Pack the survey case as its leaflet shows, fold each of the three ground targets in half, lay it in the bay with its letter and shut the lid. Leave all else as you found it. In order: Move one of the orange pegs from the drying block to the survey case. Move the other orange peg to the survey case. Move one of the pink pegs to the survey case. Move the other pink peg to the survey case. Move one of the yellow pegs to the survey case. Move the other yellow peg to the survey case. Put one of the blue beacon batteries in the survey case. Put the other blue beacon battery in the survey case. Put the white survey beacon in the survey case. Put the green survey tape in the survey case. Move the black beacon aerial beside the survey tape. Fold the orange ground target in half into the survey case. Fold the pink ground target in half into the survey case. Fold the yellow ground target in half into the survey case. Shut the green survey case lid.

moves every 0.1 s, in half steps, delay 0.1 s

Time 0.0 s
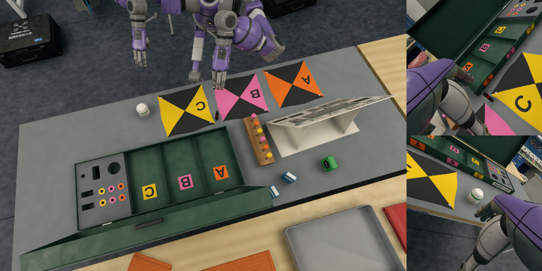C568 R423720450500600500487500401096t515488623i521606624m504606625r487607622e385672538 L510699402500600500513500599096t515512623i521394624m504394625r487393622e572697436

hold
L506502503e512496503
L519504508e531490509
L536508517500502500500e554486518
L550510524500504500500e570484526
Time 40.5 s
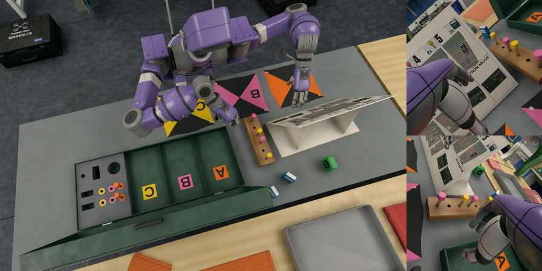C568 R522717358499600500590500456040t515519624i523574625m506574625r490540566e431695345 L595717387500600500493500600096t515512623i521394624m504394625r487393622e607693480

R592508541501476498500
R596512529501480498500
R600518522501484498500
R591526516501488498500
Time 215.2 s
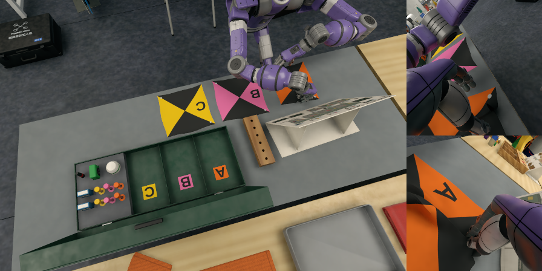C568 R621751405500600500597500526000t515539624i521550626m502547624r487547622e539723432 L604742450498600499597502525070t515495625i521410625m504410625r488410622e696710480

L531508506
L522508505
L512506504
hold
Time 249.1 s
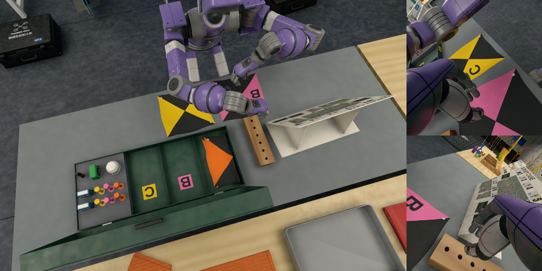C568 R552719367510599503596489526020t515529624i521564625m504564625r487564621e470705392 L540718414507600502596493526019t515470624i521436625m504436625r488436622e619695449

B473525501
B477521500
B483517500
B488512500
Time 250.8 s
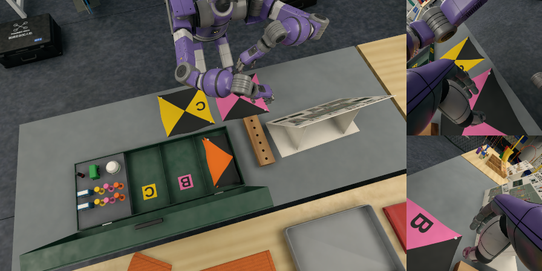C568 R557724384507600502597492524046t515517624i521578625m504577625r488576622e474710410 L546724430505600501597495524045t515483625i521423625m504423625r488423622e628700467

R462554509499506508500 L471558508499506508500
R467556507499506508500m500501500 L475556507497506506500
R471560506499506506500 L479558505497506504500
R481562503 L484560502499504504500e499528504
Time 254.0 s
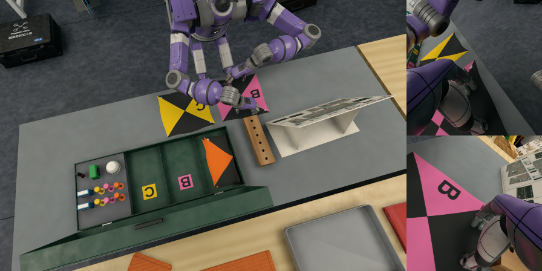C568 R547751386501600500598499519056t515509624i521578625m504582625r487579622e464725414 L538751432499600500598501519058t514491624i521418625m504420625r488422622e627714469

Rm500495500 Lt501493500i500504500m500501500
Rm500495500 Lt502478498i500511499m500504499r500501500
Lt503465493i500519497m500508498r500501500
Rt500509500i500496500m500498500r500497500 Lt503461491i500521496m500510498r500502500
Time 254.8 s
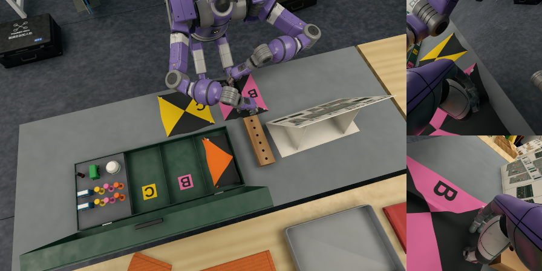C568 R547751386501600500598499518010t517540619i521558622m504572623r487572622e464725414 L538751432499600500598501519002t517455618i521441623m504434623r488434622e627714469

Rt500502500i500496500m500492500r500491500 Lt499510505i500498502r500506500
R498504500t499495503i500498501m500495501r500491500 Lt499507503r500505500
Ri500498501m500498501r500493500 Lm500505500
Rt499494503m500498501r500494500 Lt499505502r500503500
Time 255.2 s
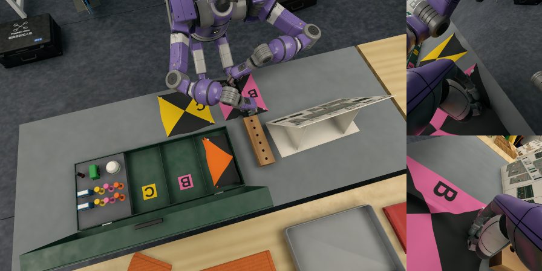C568 R547751386501600500598499518006t516540620i520556623m504565624r487563622e464725414 L538751432498600500598502519008t516462622i521441624m504436624r488440622e627714469

Rt500495502i500500501 Lt499506502i500498501
Rt500496502r500497500
Rt500496502r500497500 Lm500504500r500501500
Rt500495502i501503502m500500501r500501500 Lt499508502i500496501m500501500r500498500
Rt499486502i501514502m500509501r500511501 Lt499516502i501487501m500492501r500489501
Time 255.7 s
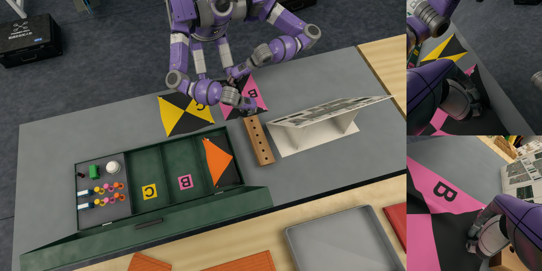C568 R547751386501600500598499519010t516535623i520556624m504564625r487557622e463725414 L538751432498600499598502519011t516464623i521440625m504436625r488443622e627714469

Rt499476502i501526502m500516501r500523501 Lt499526502i501478501m500485500r500477501
Rt499474501i500524501m500516501r500526500 Lt500528502i500476501m500480501r500475500
Rt500475500i500525499m500519500 Lt501527501i500479500m500480500
Rt500479499i500521498m500515499r500509499 Lt501523499i500484499m500484499r500491499
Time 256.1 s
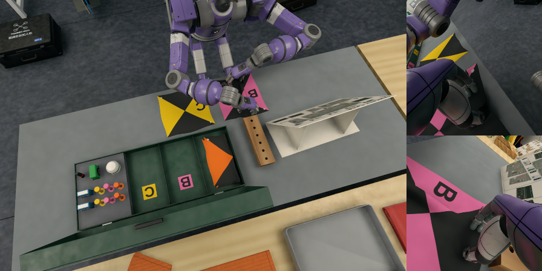C568 R547751386501600500598499518049t515516624i521579625m504580625r487584622e463725414 L538751432499600500598501519049t514481624i521417626m504418626r488416622e627714469

Rt500481499i500514499m500513499 Lt501522499i500490499m500489499
Rt500483499i500500501 Lt501521499i500501500m500499500
Ri500495501m500501500 Lt501519499i500505501m500504501
Rt501505501i500492501m500497501r500497500 Lm500505500
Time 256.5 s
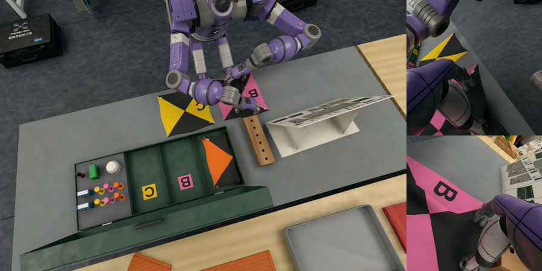C568 R548751386501600500598499519071t515505624i521590625m504593624r487587622e464725414 L538751432499600500598501519068t515493624i521410625m504409625r487413622e627714468

Rt501523500i500487500m500492501 Lt501494500i500506500m500502500r500502500
Rt502536495i500481499m500488500 Lt501470499i500513500m500507500
Rt502537493i499483498m500488499 Lt502457494i499521498m500510499
Rt502527494i500487498m500488499r500494500 Lt503460493i499519498m500510499r500502500
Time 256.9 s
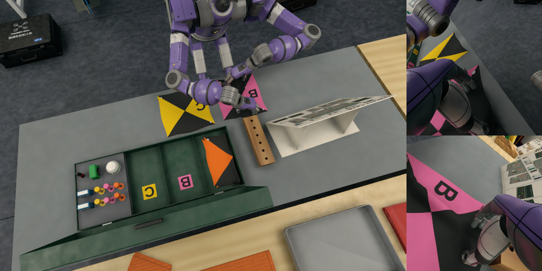C568 R547751386501600500598499519028t516534621i521572625m504583624r487584622e464725414 L539751432499600500598501519050t515484624i521421625m504416625r487415622e627714469

Rt500505500m500488500r500489500 Lt502472494i500515498m500510499r500507500
Rt499494503i500497500r500486500 Lt500497500m500509500r500512500
Rt499491503r500489500 Lt499506503i500509499r500513500
Rt499492502i500501501m500492500r500492500 Lt499507503m500504500r500511500
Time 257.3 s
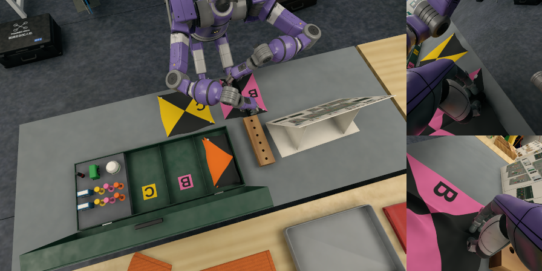C568 R548751386502600500598498519020t516536622i521565624m504577625r487570622e464725414 L538751432498600500598502519018t516461620i521430624m504427624r487426622e627714469

Rt499494502i500502501m500494500 Lt499507503i500504500r500508500
Rt500495502 Lt499506502i500503500m500501500
Rt500496501 Lt500505501i500502500
Lt500504501i500502500m500501501r500502499
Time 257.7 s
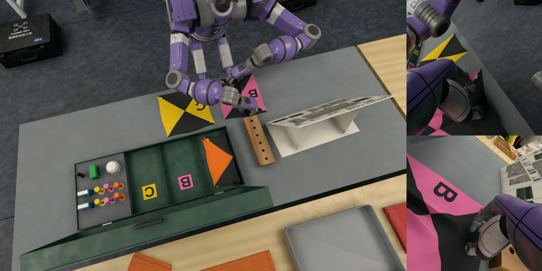C568 R548751386502600500598498519025t515531623i521567625m504576625r487566622e463725414 L538751432498600500598502519024t515468623i521430625m504428624r487434622e627714469

Rt500496501r500499500 Lt500505501
Rt500496501i500501501 Lr500501500
Li500501500
Rt500496501i500501500 Lt500504501
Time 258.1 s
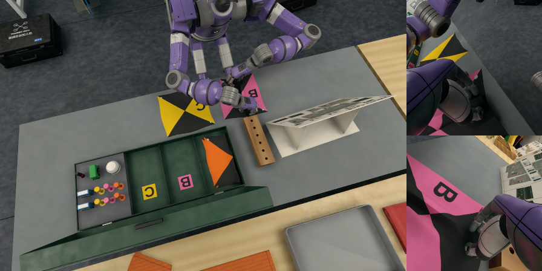C568 R548751386502600500598498519026t515530623i521568626m504575625r487565622e463725414 L538751432498600500598502519025t515470623i521430625m504429625r487435622e627714469

hold
Lt500504501
Rt500498501i500499500m500495500 Lt500505501m500499500
Rt500503499i500496499m501494499 L500506498t500511502i500495501m500495501r500493501
R496506497t500504499 L498504498t499520502i500486501m500486501r500484501
R496506499i500497499r500499500 L492504497t500525501i500480500m500482500r500478500
L486504496t500525500i500481499m500484499r500485499
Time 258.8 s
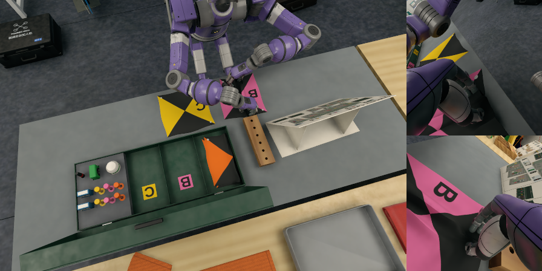C568 R548751386501600500598499519021t515533623i521565624m504573625r487565622e463725414 L538751432499600500598501519041t515477624i521423626m504421626r487423623e627714468

R498502500t500502500i500499500m500495500 L484504496t500523499i500488499m500489499r500490499
Re496492497 L484504496t500520498i500497500m500497500r500495499
L486504496t500515498m500501500
Rt500502499i500498500m500496499r500499500 L490504497i500502500
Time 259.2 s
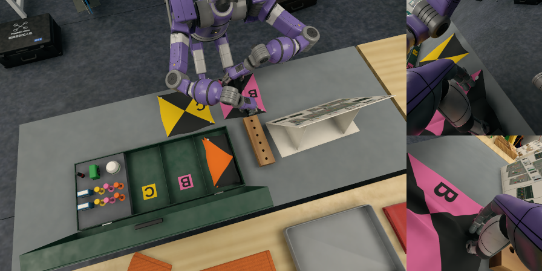C568 R548751386501600500598499519017t515535623i521563624m504570625r487564622e463724414 L534751431499600500598501519078t515501624i521408625m504409625r487410622e624715465

R498502498r500498500 L494502497t500493501i500503500r500505500
Rt500501500 Lt500484502i500504501m500500501
R498500500m500497500 Lt500484502i500504501
L500500500r500502500
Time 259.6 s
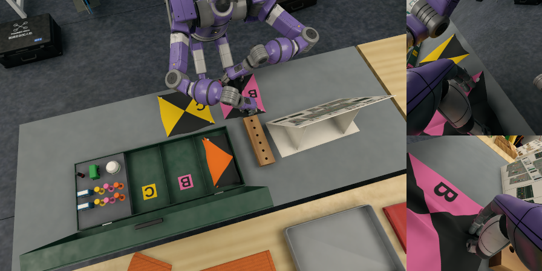C568 R547751386501600500598499519013t516536622i521562624m504568624r487562622e463724414 L533751431499600500598501519072t515498624i521411626m504412625r487414622e624715464

Rt500501500i500499500r500499500 Lt500493500
Rt500502500m500498500 Lt500497500r500501500
Ri500498500r500499500 Lt500499500r500502500
Rm500497500r500499500
Rt500502500i500498500r500498500
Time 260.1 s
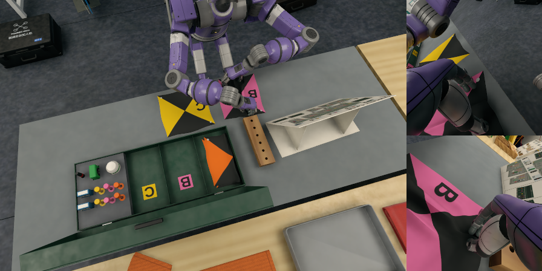C568 R547751386501600500598499518010t516538623i521560624m504566625r487561622e463724414 L533751431499600500598501519066t515493625i521413626m504412625r487416622e624715464

Lt500500499i500500499
Ri500498500m500497499r500498500
Rt500502499m500497499 Lm500501500r500501500
Rr500498500 Lt500498500i500502500m500502500r500503500
Ri500499500m500498500
Rt500501500
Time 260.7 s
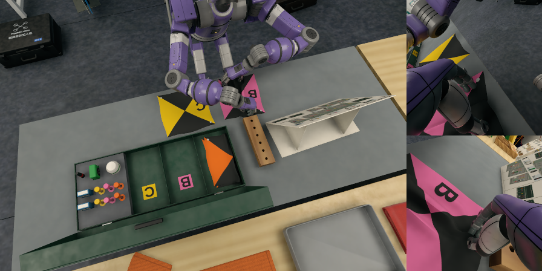C568 R547751386501600500598499518004t516541622i521558624m504562624r487558622e463724414 L533751431499600500598501519065t515493624i521414625m504412625r488418622e624715464

Lm500502500r500501500
Ri500499500 Li500501500r500501500
Rm500499500r500499500 L500502500500500498500
Rt500502500i500498500 L498500498501500494500
Rm500499500 L498498498502500488500
Rm500499500 L496496497503500480500t500501500i500498500m500501500r500493500
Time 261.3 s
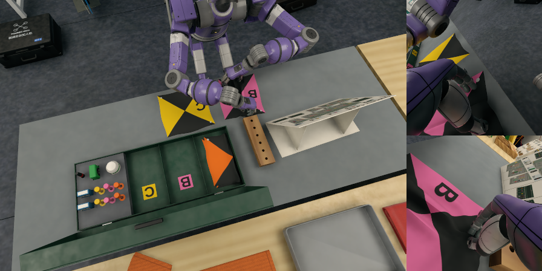C568 R547751386501600500598499518003t516541622i521557624m504561625r487556622e463724414 L533751431500600500598500519063t515492624i521415625m504413625r488420622e623714463

Rt500503499i500498499m500498500r500499500 L496496497505500477500t500505500i500494500m499496500r500489500
Rr500498500 L496498499505500480500i500493500
Ri500498499 L498500500502500486500i500493500m499496500
Li501493500m499496500
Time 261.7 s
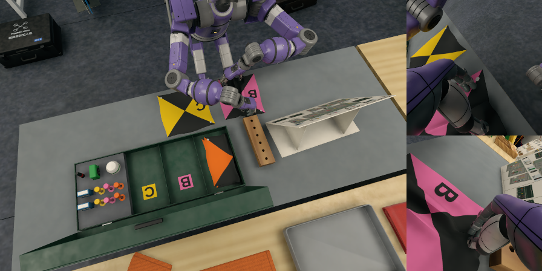C568 R547751386501600500598499518001t516542622i521556624m504559625r487555622e463724414 L533749431515599503597485518068t515496624i520413625m504411625r488410622e618710456

Li501493500
Li500492500m500497501
Li500492499
Li500491499
L496506499
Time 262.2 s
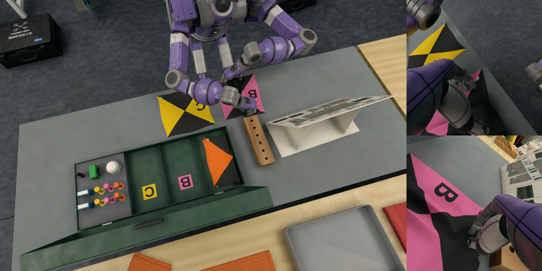C568 R547751386501600500598499518001t516542622i521556624m504559625r487554622e463724414 L533749431516599503597483518072t515496624i521410626m504409625r488409622e618709456

L492506499m500498500
L488506498
L486506498
L482506497
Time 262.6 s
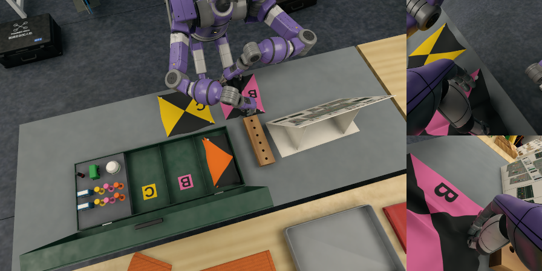C568 R547751386501600500598499518001t516542622i521556624m504559625r487554622e463724414 L532749430516599503597483518071t515497624i521411626m504410625r488409622e616709455

L482506495i500492499
L480506495
L480506495
L480506495i501491498e484494486
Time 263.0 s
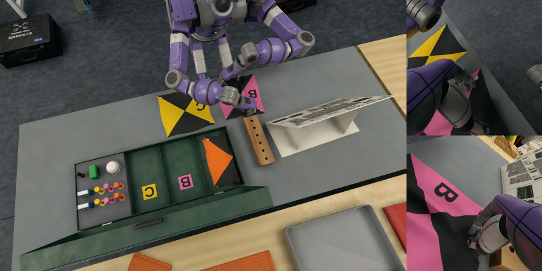C568 R547751386501600500598499518001t516542622i521556624m504559625r487554622e463724414 L529749430517599503597483518071t515497624i521411626m504410625r488409622e613710452

L480504497
L480504497i500490499
L482504495
L484504496i500496500
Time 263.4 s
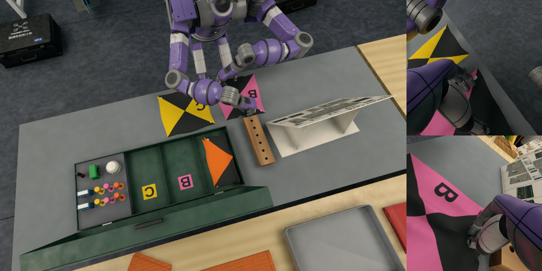C568 R547751386501600500598499518001t516542622i521556624m504559625r487554622e463724414 L525749429517599503597483518073t515497624i521406625m504410625r488409622e611709450

L486504496
L488504498i500496499
L492506499
hold
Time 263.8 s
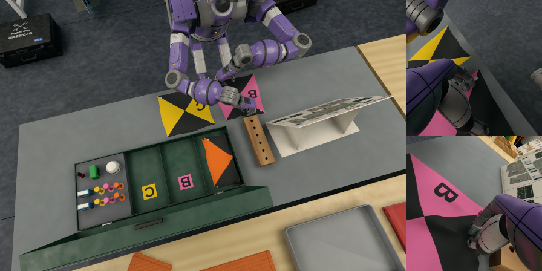C568 R547751386501600500598499518001t516542622i521556624m504559625r487554622e463724414 L523749428517599503597483518073t515497624i521408625m504410625r488409622e609709448

Li500496500m500497501
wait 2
L502498500t500494500i500504500m500503500r500504500
L506492501t500488500i500511500m500510500r500510500
L514490504499498504500t500494500i500512500m500512499r500512500
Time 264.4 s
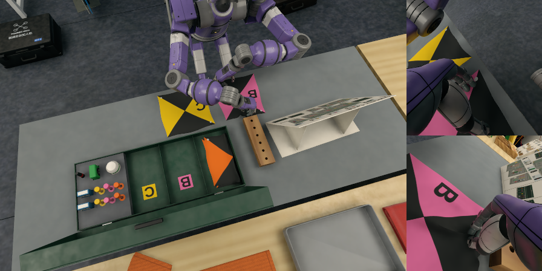C568 R547751386501600500598499518001t516542622i521556624m504559625r487554622e463724414 L523749428517599503597483518071t515495624i521409625m504410626r488410622e609709448

L523492507499498510500t500495500i500505500m500505500r500505500
L527496508498498514500t500500501r500505500
L525500508498498514500t500495500i500502500m500501500r500504500
L525500506498498514500t500499500m500503500r500502500
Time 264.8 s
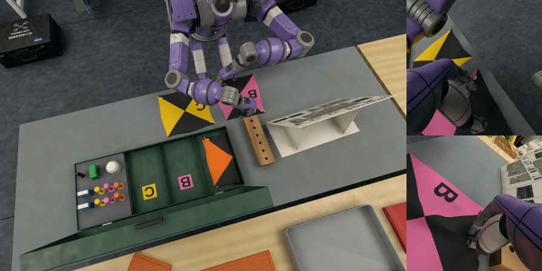C568 R547751386501600500598499518001t516542622i521556624m504559625r487554622e463724414 L527747429511599502597489520053t515487624i521419625m504420625r488420622e615710453

L527502506498500512500t500499500i500501500m500501500
L529506506498500512500t500494500i500504500m500503500r500499500
L531508506499500510500t500498500i500501500m500501500r500499500
L525510506t500494499i500504499m500502499
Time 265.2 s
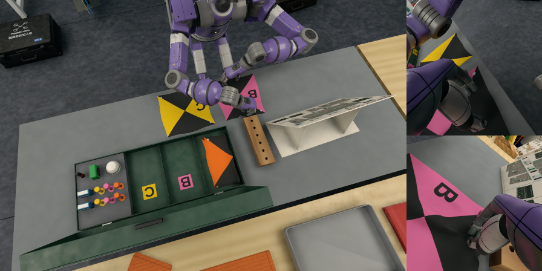C568 R547751386501600500598499518001t516542622i521556624m504559624r487554622e463724414 L533748431500600500598500520045t515483624i521422625m504423625r488422622e624714464

L520510505t500502500i500499500m500499500
Li500499500
hold
hold
